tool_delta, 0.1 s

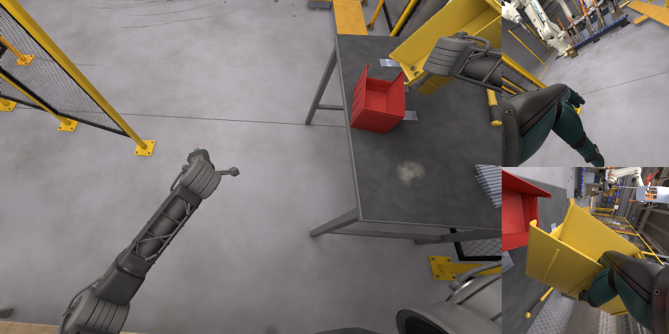R 619 443 531, 88 47 -1, 3 -2 100, 0, tips 14 37 124, 21 47 125, 5 50 124, -12 51 121. L -141 649 275, 0 100 0, 38 0 -92, 96, tips 15 12 123, 21 -106 124, 4 -106 125, -13 -107 122. Base. Camera 751, 0 91 41, 100 0 0

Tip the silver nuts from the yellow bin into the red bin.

R496496505500500501500t507543475i497476487m500494497r501490494 L500500500 B500500504
